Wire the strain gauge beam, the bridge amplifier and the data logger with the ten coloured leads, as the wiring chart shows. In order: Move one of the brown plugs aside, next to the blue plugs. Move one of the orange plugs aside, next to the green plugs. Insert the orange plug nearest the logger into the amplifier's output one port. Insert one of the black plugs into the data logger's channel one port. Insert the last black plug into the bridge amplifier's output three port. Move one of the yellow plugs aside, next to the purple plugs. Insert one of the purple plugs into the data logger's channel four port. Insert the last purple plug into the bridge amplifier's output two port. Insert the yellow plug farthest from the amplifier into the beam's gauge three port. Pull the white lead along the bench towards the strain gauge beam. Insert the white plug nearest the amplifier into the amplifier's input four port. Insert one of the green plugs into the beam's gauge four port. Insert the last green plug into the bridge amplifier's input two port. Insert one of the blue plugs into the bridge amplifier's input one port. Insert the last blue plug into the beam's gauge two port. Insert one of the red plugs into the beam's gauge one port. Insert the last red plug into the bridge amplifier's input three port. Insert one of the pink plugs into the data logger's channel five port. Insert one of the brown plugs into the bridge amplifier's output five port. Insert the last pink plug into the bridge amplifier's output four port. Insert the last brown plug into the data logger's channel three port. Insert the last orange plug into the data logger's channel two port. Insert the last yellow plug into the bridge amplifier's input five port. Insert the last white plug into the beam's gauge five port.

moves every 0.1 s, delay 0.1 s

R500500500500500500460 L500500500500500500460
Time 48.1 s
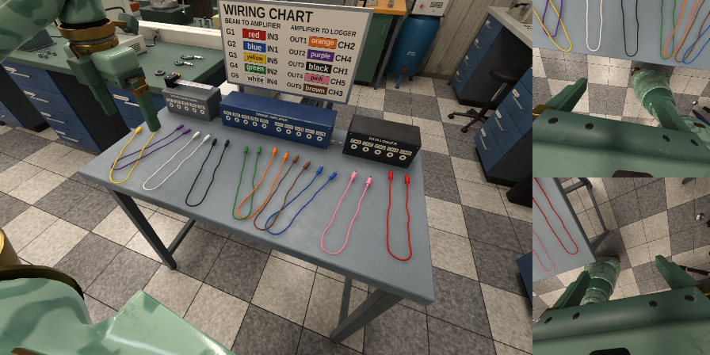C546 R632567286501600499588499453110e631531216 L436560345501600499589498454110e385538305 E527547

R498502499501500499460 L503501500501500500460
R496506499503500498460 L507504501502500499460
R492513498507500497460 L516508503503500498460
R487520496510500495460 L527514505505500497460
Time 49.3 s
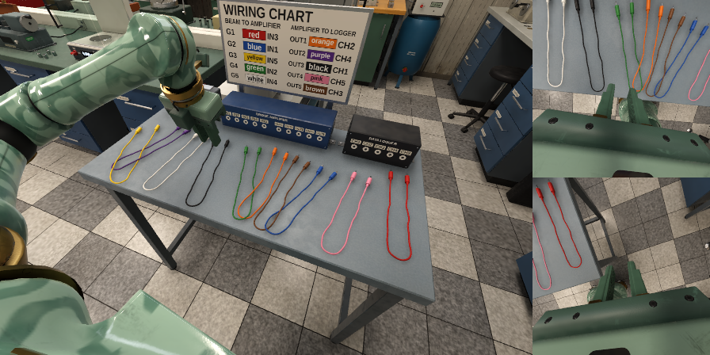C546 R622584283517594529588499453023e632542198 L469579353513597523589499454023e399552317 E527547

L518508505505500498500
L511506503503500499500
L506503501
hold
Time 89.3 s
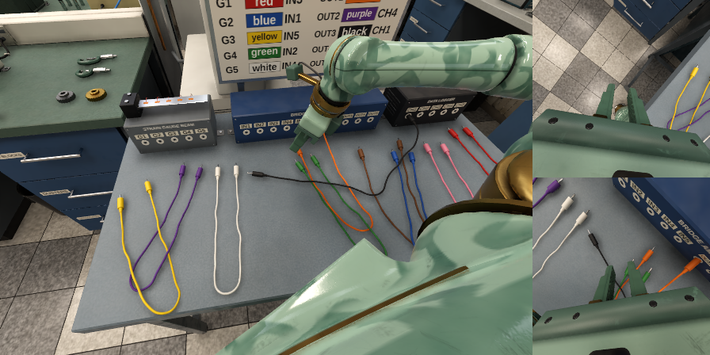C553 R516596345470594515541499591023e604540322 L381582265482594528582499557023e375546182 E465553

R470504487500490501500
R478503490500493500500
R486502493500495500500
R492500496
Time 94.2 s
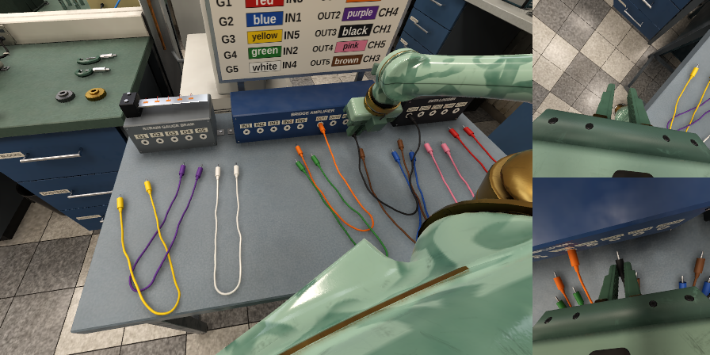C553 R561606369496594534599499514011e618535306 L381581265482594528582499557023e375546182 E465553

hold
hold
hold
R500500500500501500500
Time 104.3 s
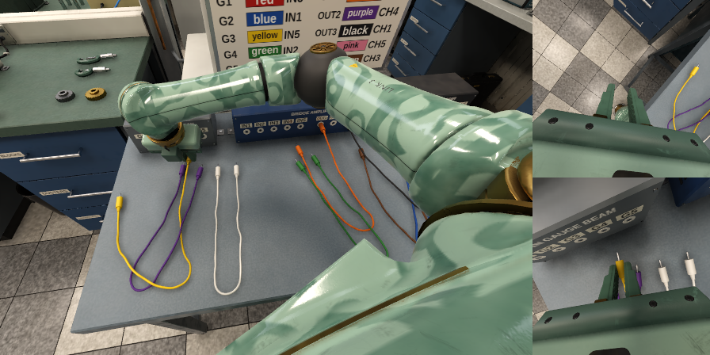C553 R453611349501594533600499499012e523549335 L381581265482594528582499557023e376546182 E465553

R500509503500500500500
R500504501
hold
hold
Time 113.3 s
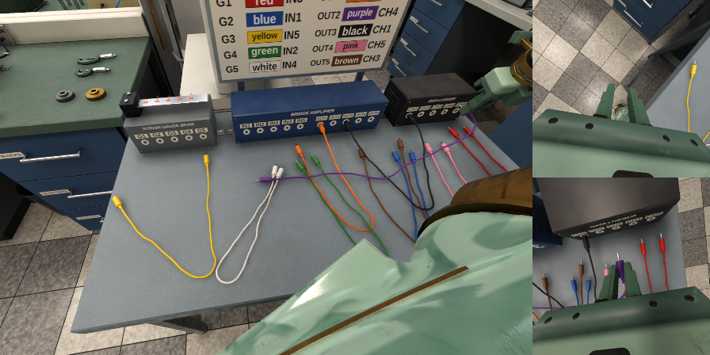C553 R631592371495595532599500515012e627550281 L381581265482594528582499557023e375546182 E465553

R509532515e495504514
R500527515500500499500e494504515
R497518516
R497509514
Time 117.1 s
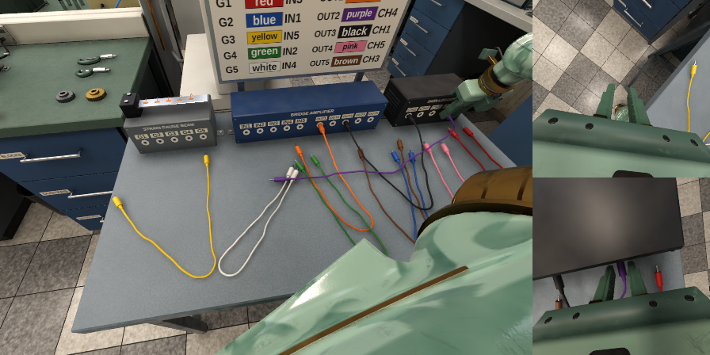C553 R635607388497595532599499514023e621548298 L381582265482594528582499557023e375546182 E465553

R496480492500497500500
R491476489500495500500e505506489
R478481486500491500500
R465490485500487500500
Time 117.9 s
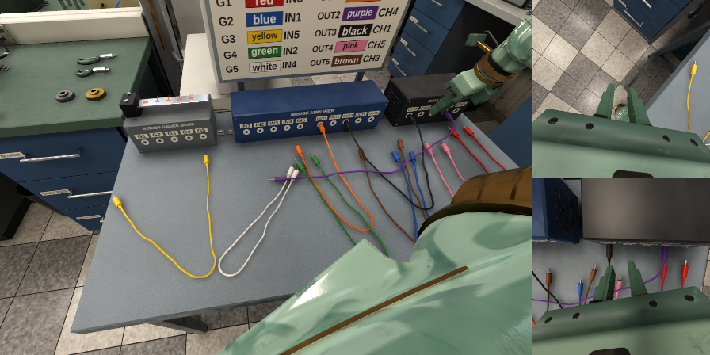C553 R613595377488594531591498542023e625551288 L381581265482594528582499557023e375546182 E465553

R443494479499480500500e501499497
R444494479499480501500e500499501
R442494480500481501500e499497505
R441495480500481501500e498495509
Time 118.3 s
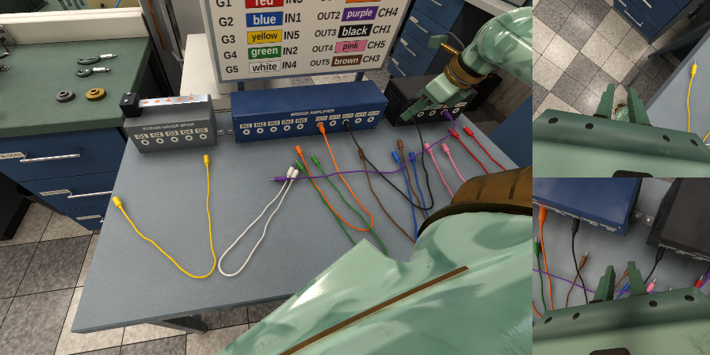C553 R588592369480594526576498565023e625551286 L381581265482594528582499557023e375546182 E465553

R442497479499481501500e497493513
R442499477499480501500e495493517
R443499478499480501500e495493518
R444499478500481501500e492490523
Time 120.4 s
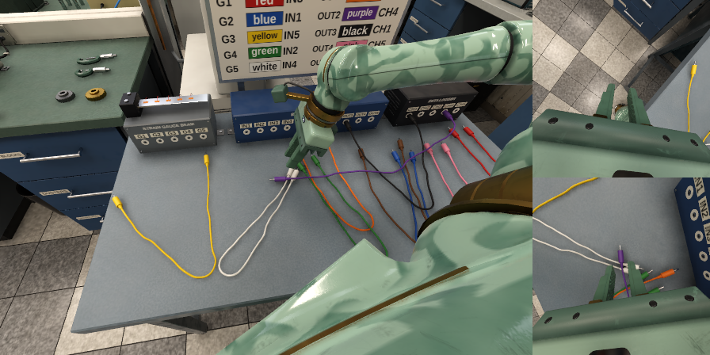C553 R513598336466594500496499600023e603533323 L381581265482594528582499557023e375546182 E465553

R501500500
hold
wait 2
R498505499500502497500
R496512498500505492500
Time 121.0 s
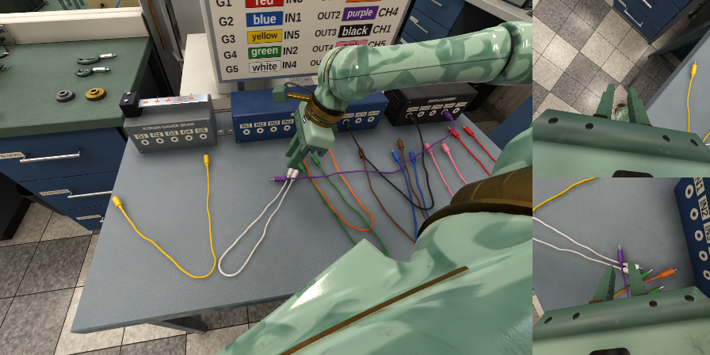C553 R514598336466594500496499600023e603533322 L381581265482594528582499557023e375546182 E465553

R494520497500508488500
R493525498500509487500
R494527499500506491500
R495525500
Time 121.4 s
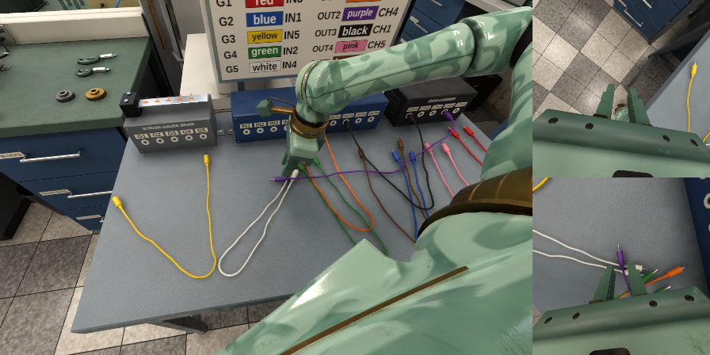C553 R511606335481598502506499600023e592530331 L381581265482594528582499557023e375546182 E465553

R497519499
R498511499
R499505500
hold
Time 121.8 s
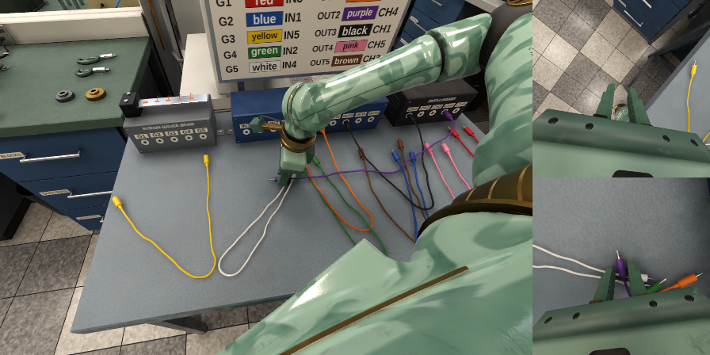C553 R509615335484599502508499600023e586532334 L381581265482594528582499557023e375546182 E465553

hold
R500500499500500500477
hold
hold
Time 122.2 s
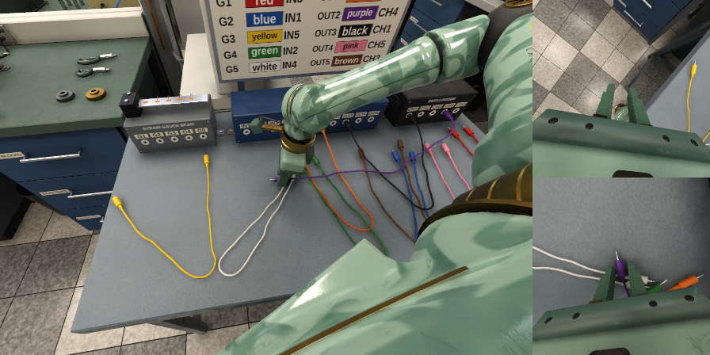C553 R509615335484599503508499600017e586533334 L381581265482594528582499557023e375546182 E465553

hold
R500498500
R501493500
R503486500
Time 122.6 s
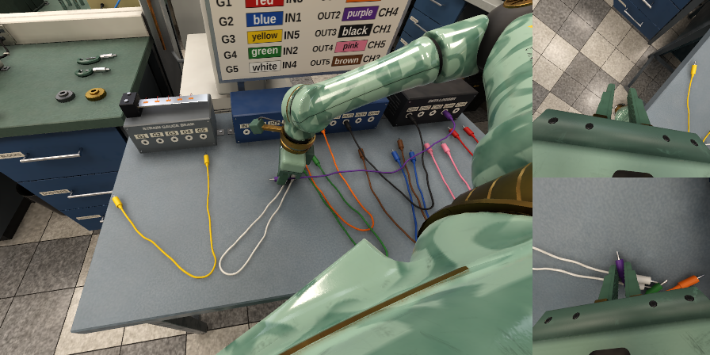C553 R509615335484599503508499600012e586532334 L381581265482594528582499557023e375546182 E465553

R505477499500502501500
R507471499500505501500
R508471500500511501500
R509473503500517502500
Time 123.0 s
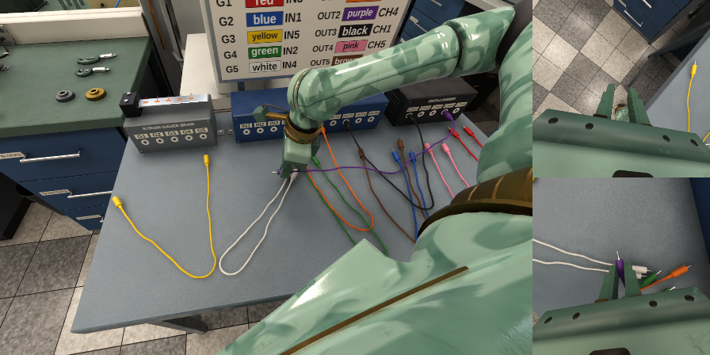C553 R511607335483599503511499599012e591530331 L381581265482594528582499557023e375546182 E465553

R513478507500519502500
R518482510501519502500
R522489513501519502500
R524494515501520502500
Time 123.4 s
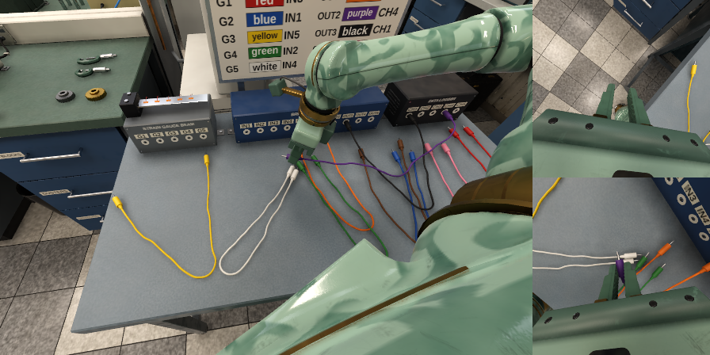C553 R517597338481598509537499593012e599530325 L381581265482594528582499557023e375546182 E465553

R524498516501520502500
R524499517502519502500
R525500517502519502500
R526500517502520502500
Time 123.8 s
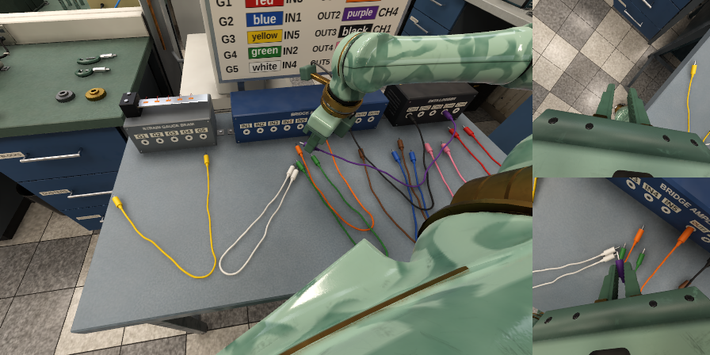C553 R528595345481597516562499578012e609535317 L381581265482594528582499557023e375546182 E465553

R525500517502519501500
R524500516502519501500
R524500516502519501500
R525501517503520501500
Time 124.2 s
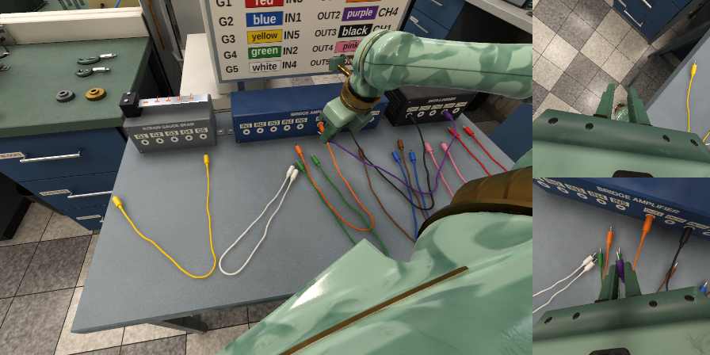C553 R539595352484596523582500557012e614539310 L381581265482594528582499557023e375546182 E465553

R524504518503520501500e506508489
R522508517503519501500e504506493
R516515516503519500500e500501500
R509522514502518500500e495495509
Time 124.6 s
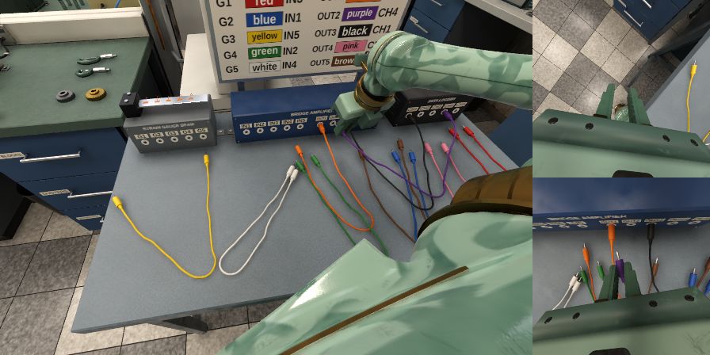C553 R549597360490595530595500531012e617542306 L381581265482594528582499557023e375546182 E465553

R502521515501511500500
R499517516501504500500
R498509514
R498503510
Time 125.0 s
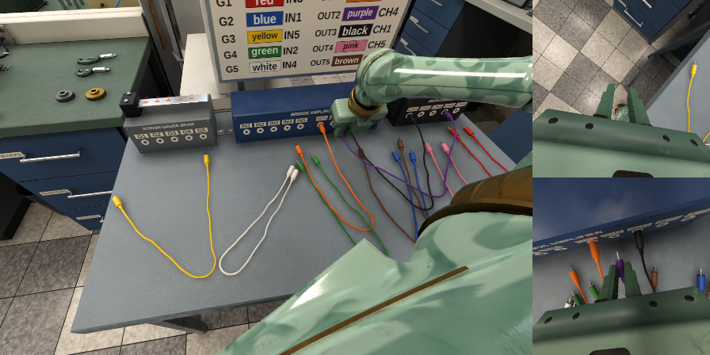C553 R552606366497594533599499514012e614539310 L381581265482594528582499557023e375546182 E465553

R498500505
hold
hold
hold
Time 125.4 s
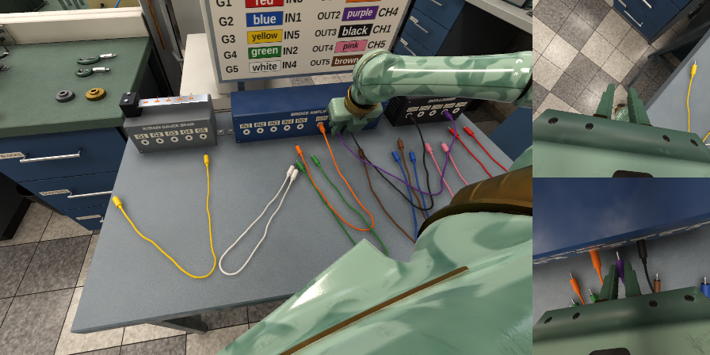C553 R551607369496594534599499514012e613539312 L381581265482594528582499557023e375546182 E465553

R500500502499500500500
R500500505498500500500
R499499508
R498499512
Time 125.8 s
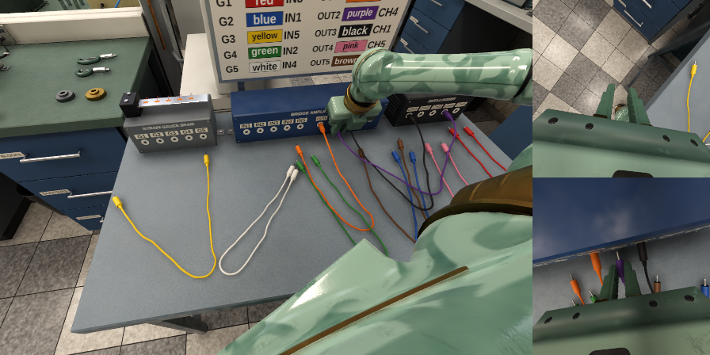C553 R551607371496595532599499514012e612538313 L381581265482594528582499557023e375546182 E465553

R497499513
R497498514
R498498510
hold
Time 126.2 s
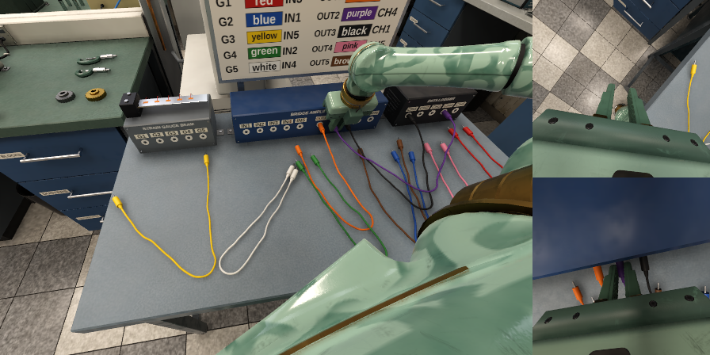C553 R550607375497595530599499514012e609537317 L381581265482594528582499557023e375546182 E465553

R500499501
R500499497
R500499497
hold
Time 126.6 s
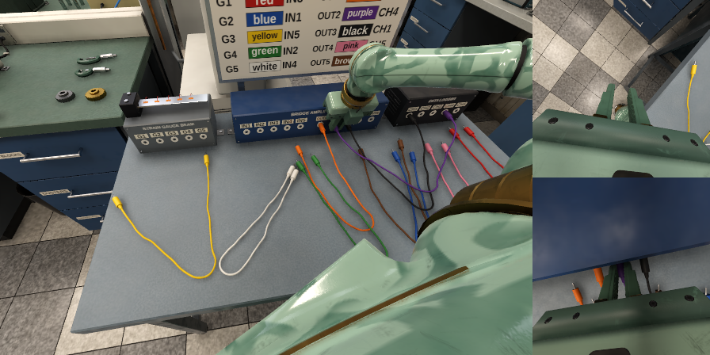C553 R550607375497595532599499514012e610537316 L381581265482594528582499557023e375546182 E465553

hold
R500498497500500500515
R500498497500500500511
hold
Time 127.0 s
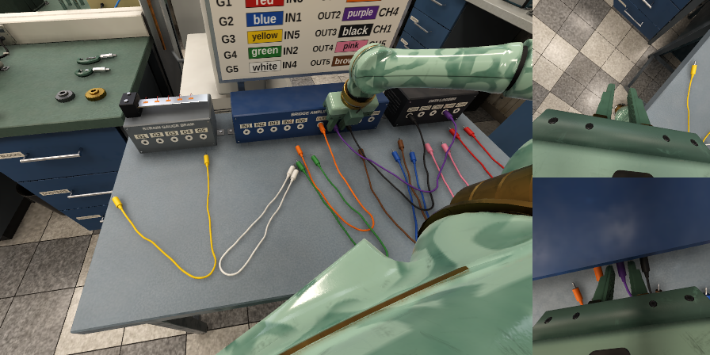C553 R550607374496595532599499514025e610537316 L381581265482594528582499557023e375546182 E465553

hold
R500497499
R501491497
R499483492
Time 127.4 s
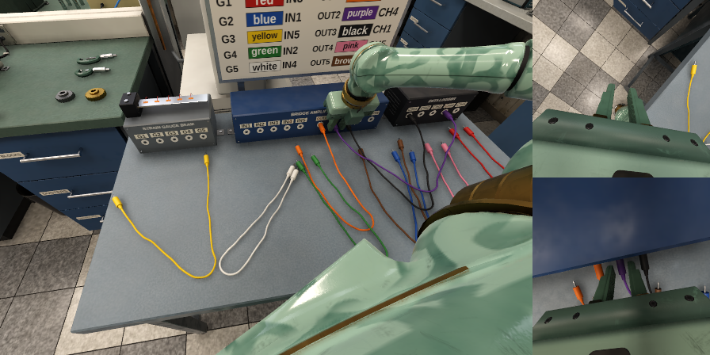C553 R550606374496595532599499514023e610537315 L381581265482594528582499557023e375546182 E465553

R495475487500498500500
R485473482500496500500
R471477477500494500500
R460480475500493500500
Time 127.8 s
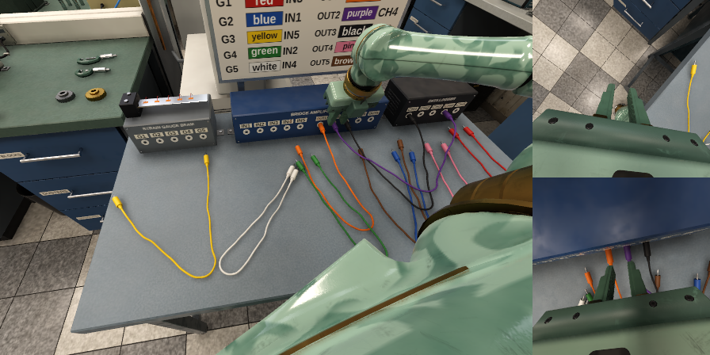C553 R546596368495594532598499518023e612537313 L381581265482594528582499557023e375546182 E465553

R453480477500492500500
R452479481500492500500
R455480486500493500500
R461482491500494501500
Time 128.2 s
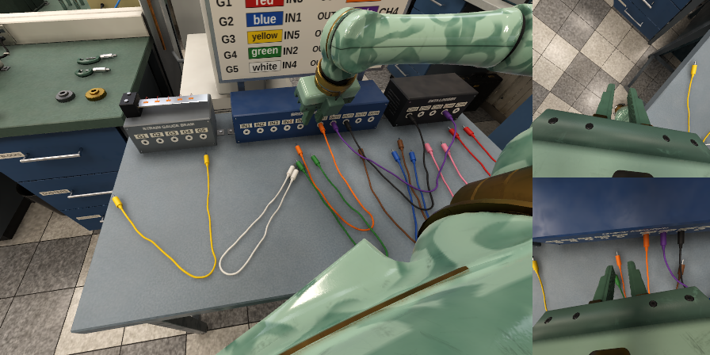C553 R526587359492594532596499529023e603532322 L381581265482594528582499557023e375546182 E465553

R468485495500495501500
R477490497500496500500
R485494499500497500500
R492496500
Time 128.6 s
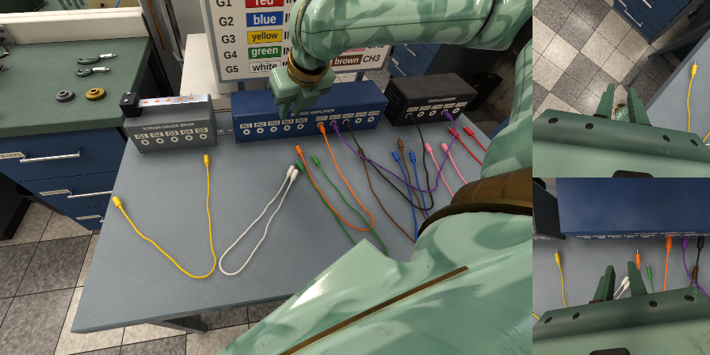C553 R514582357490594532594498535023e592526330 L381581265482594528582499557023e375546182 E465553

R497498500
hold
hold
hold
B500496494
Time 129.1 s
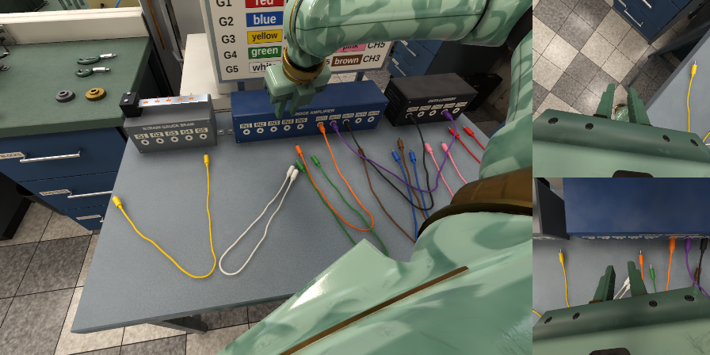C553 R512581357489594532593499536023e590525331 L381581265482594528582499557023e375546182 E465553

B499488483
B498479470
B496471458
B495465449
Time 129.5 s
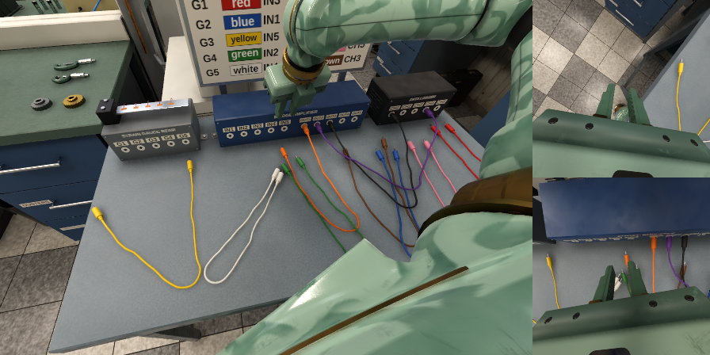C553 R512581357489594532593499536023e587525331 L382581265482594528582498557023e375546179 E465553

B494459440
B493454432
B492449426
B492447424
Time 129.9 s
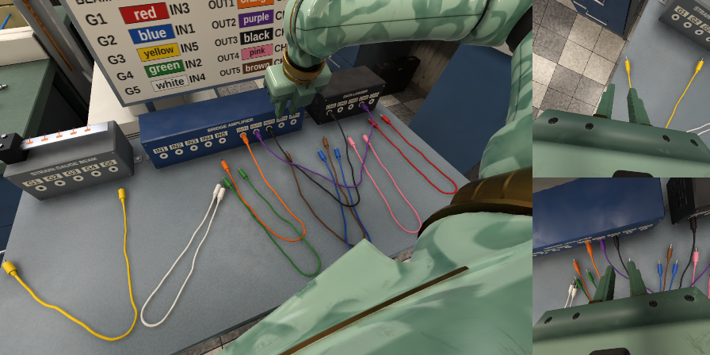C553 R512581357489594532593499536023e585525331 L382581265482594528582499557023e374546177 E465553

B492446422
B492447423
B492449426
B492452431
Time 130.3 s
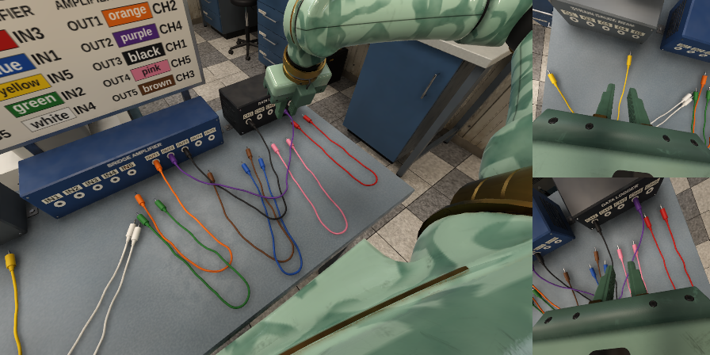C553 R512581357489594532593499536023e585525331 L381581265482594528582499557023e374546177 E465553

B494457438
B495464448
B496471458
B497478468
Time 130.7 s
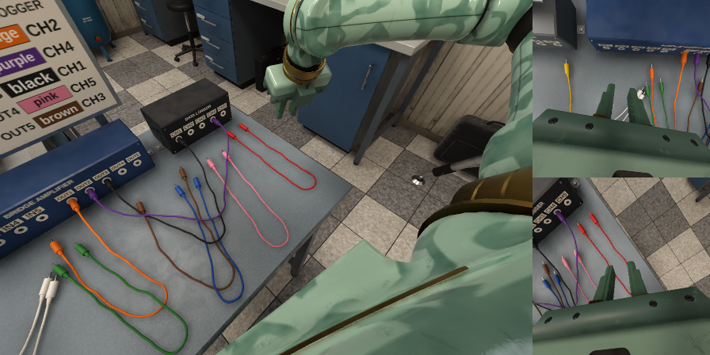C553 R512581357489594531593499536023e587525331 L381581265482594528582499557023e374546179 E465553

B499487481
hold
hold
hold
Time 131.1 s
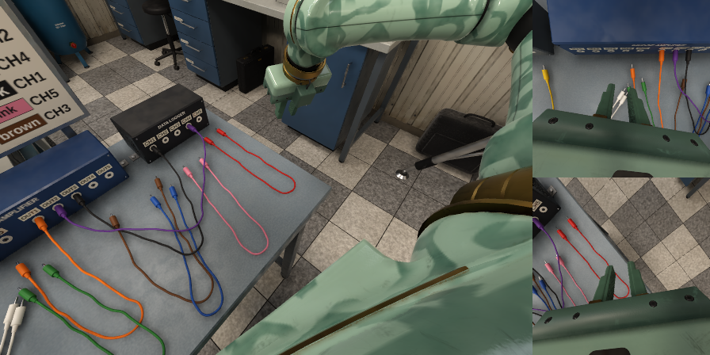C553 R512581357489594532593499536023e590525330 L381581265482594528582499557023e375546182 E465553

hold
hold
hold
hold
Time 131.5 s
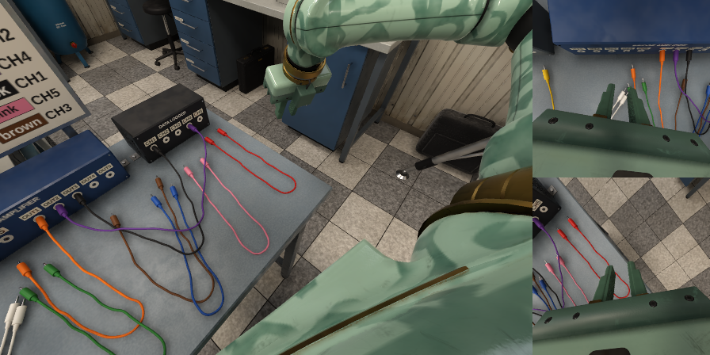C553 R512581357489594532593499536023e590525331 L381581265482594528582499557023e375546182 E465553

hold
hold
hold
E511500
E536500
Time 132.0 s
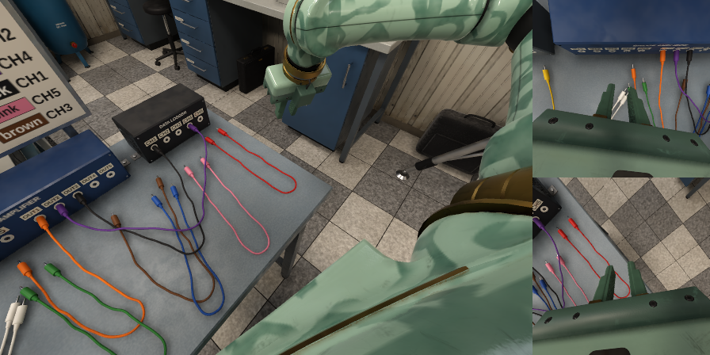C553 R512581357489594532593499536023e590525331 L381581265482594528582499557023e375546182 E465553

E570500
E603500
E627500
E637500
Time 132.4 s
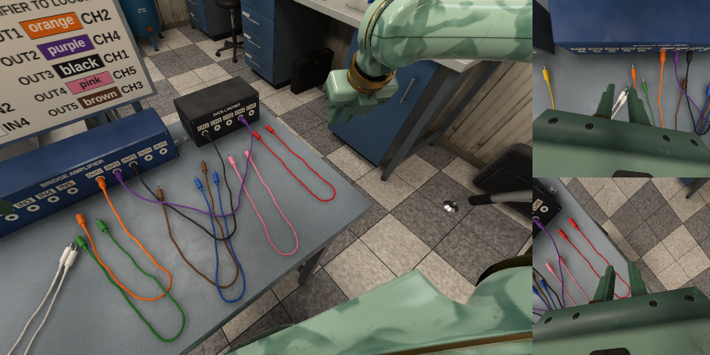C553 R550581348499594533600499506023e616525299 L397581299491594532596499530023e367546222 E483553

E631500
E609500
E575500
hold
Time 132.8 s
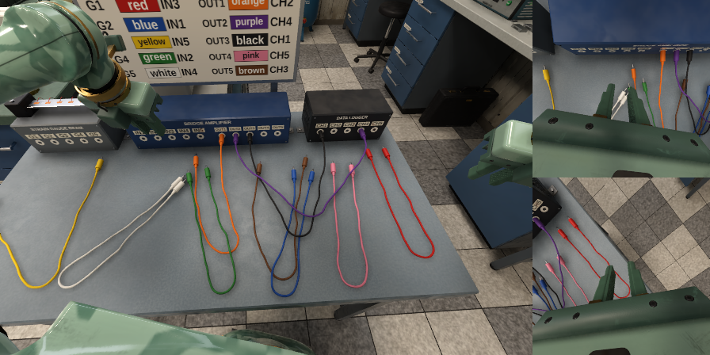C553 R603581306516594529589499454023e635525230 L447581343509594532597499476023e381546292 E514553

hold
hold
hold
hold
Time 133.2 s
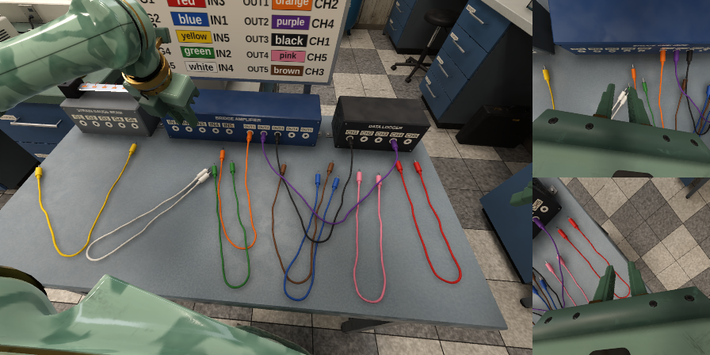C553 R610581296519594528584499446023e635525218 L458581347512594531594499467023e388546303 E519553

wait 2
L494501499500499500500
L486502498500497500500
L472504496500493500500
L461506495500491500500
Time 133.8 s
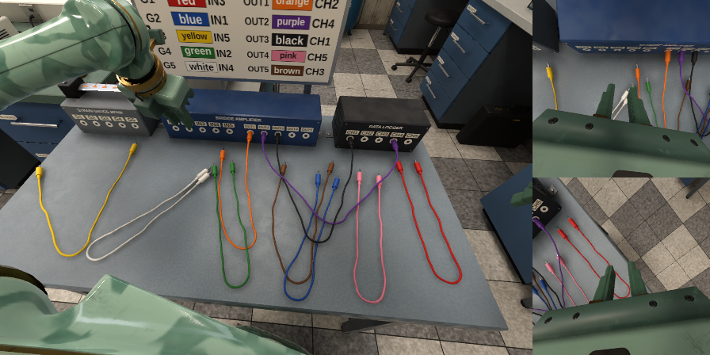C553 R610581296519594528584499446023e635525218 L454582347511594532596499470023e386545301 E519553

L452507494500489500500
L447506494500487500500
L445506493500486500500
L444507493500486500500
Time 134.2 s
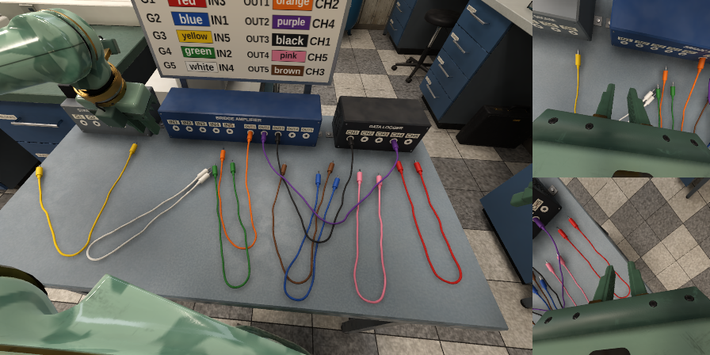C553 R610581296519594528584499446023e635525218 L433585344505594533599499488023e375539286 E519553

L444508494500487500500
L444508494500487500500
L443509494500486500500
L443511493500486500500e495486470
